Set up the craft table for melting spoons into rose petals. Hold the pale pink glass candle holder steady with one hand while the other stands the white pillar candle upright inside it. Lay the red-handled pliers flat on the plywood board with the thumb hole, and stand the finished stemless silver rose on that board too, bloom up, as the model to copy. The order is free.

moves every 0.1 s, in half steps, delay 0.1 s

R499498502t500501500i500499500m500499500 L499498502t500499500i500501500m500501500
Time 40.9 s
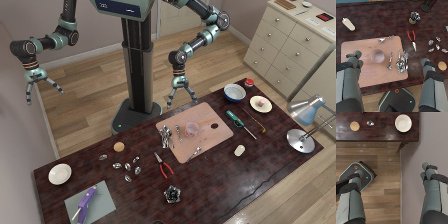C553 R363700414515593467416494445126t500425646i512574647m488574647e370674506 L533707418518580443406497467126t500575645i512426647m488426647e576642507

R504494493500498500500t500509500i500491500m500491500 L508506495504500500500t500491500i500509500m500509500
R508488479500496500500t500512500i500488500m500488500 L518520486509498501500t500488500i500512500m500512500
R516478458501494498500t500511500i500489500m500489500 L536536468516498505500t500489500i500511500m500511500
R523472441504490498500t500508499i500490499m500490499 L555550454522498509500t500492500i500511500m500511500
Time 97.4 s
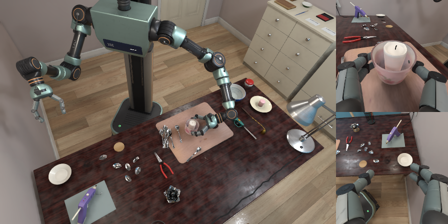C553 R379703388537571440415500448080t500451646i512548647m488548647e368716479 L554754413408536482480499598069t500546646i512459646m488459646e579691485

L496528502
L496512502
R498496503
hold
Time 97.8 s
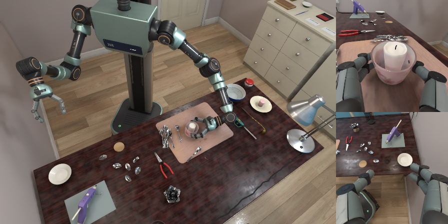C553 R379703388537571440415500448080t500451646i512548647m488548647e368716479 L554761413408535482481499598069t500546646i512459646m488459646e575699483

hold
hold
hold
hold
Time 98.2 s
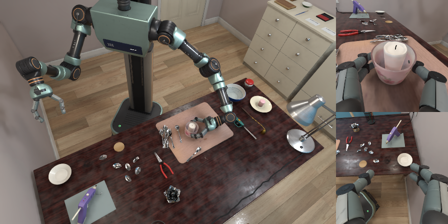C553 R379703388537571440415500448080t500451646i512548647m488548647e368716479 L554761413408536482481499598069t500546646i512459646m488459646e575699483

R497500501 L496496502
hold
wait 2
Lt500488499i500509500m500510500
Lt500499500i500501500m500501500
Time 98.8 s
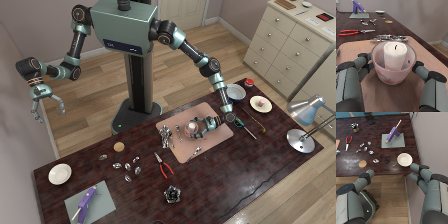C553 R378703388537571440415500448080t500451646i512548647m488548647e368716479 L553761413408536482481499598070t500546646i512459646m488459646e575699483

Lt500501500i500499500m500499500
Lt500503500i500498500m500498500
Lt500503500i500497500m500497500
Lt500507500i500491500m500491500
Lt500512500i500486500m500485500
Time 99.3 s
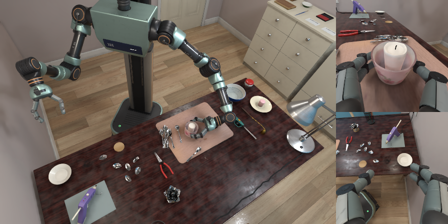C553 R378703388537571440415500448080t500451646i512548647m488548647e368716479 L553761413408536482481499598075t500549646i512456647m488456647e575699483

Lt500509500
hold
Lt500501500
hold
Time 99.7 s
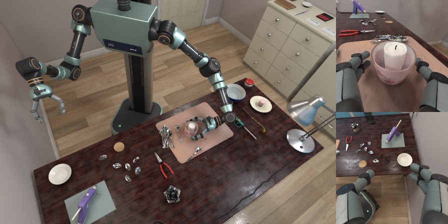C553 R378703388537571440415500448080t500451646i512548647m488548647e368716479 L553761413408536482481499598099t500559646i512443647m488443647e575699483

hold
L507494504
L524484508
L541474509
L558464513
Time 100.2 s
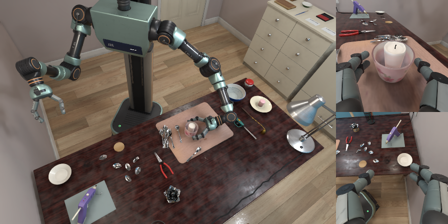C553 R378703388537571440415500448080t500451646i512548647m488548647e368716479 L556760414408535482481499598100t500559646i512443647m488442647e575698483

L565460505500498500500t500506500i500493500m500494500
L567458487501494498500
L558462468501488498500i500495500
L543468447502484497500
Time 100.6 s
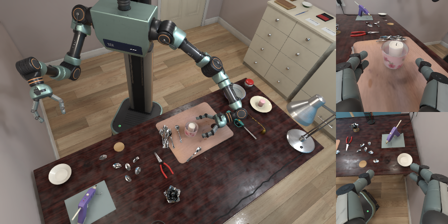C553 R378703388537571440415500448080t500451646i512548647m488548647e368716479 L569753413409536481479499598109t500564646i512438647m488438647e576694478

L531476435505482496500
L518478422506476494500
L506478412507470493500
L498482409505466492500
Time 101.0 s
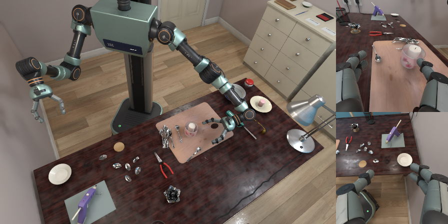C553 R378703388537571440415500448080t500451646i512548647m488548647e368716479 L577747399413539469465496594112t500565646i512436647m488436647e572693465

L486486409505464492500
L471490414507464493500
L461492415507462493500
L454496419507460493500
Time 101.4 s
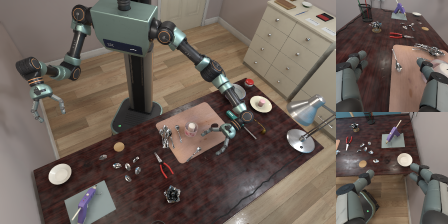C553 R378703388537571440415500448080t500451646i512548647m488548647e368716479 L575745379425546452443494582112t500565646i512436647m488436647e574692469

L452498423508462491500
L445500426508462491500
L438502429505462492500
L435504438505464492500
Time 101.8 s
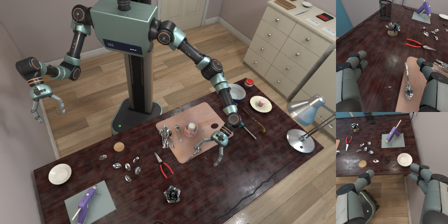C553 R378703388537571440415500448080t500451646i512548647m488548647e368716479 L566746362444554437423494563112t500565646i512436647m488436647e575693472

L431504445504468493500
L431506455504470493500
L428510460506472494500
L426510463506472494500
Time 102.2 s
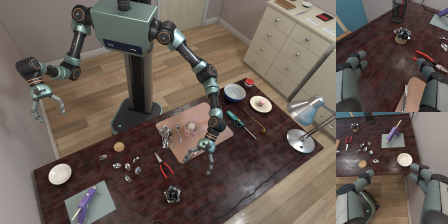C553 R378703388537571440415500448080t500451646i512548647m488548647e368716479 L552748349463559428410496543112t500565646i512436647m488436647e568702470

L418514465504472493500
L412518471505472492500
L418516480504474493500
L437510487503480495500
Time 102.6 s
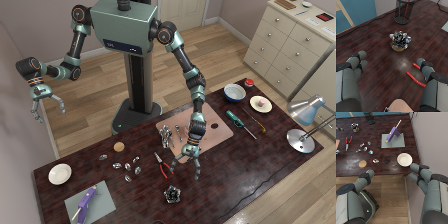C553 R378703388537571440415500448080t500451646i512548647m488548647e368716479 L536751342480563425403498525112t500565646i512436647m488436647e553714465

L465506495502490497500
hold
hold
hold
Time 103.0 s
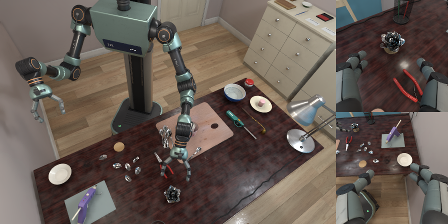C553 R378703388537571440415500448080t500451646i512548647m488548647e368716479 L527753339488565425401500515112t500565646i512436647m488436647e543719463

hold
hold
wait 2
L501500503
hold
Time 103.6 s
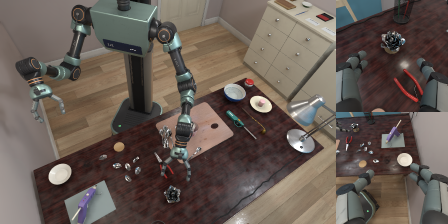C553 R378703388537571440415500448080t500451646i512548647m488548647e368716479 L527753339488565425401500516112t500565646i512436647m488436647e543719463

hold
hold
L497500486t500496500i500504500m500504500
L494504468t500494501i500503501m500503501
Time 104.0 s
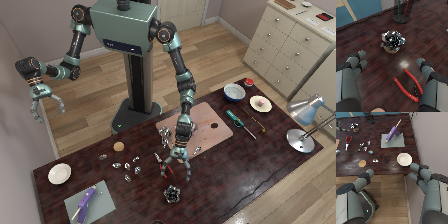C553 R378703388537571440415500448080t500451646i512548647m488548647e368716479 L527754339488565425401500516112t500565646i512436647m488436647e543719463

R499498502 L490508451t500497500i500502500m500502500
L491510447t500497500i500502500m500502500
L491512450t500491501i500507501m500508501
L493516455t500501500i500499500m500499500
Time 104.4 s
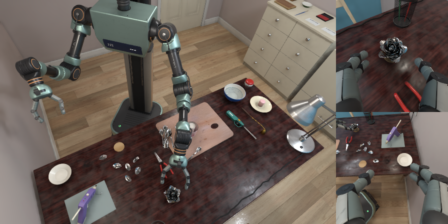C553 R378703388537571440415500448080t500451646i512548647m488548647e368716479 L526756329488565425401500516103t500560646i512440647m488440647e536718454

L492518467t500494501i500506501m500505501
L494518472t500503499i500500499m500499499
L494520475t500496500i500503500m500504500
L495520474t500503499i500498499m500498499
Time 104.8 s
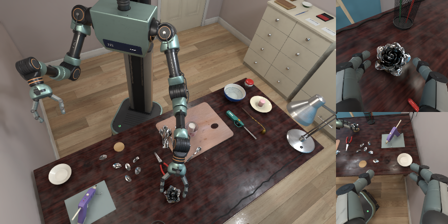C553 R378703388537571440415500448080t500451646i512548647m488548647e368716479 L524761321488565425401500516096t500557646i512444648m488443647e529713445

L496520476
L497516482m500498499
L498508492
L498500499
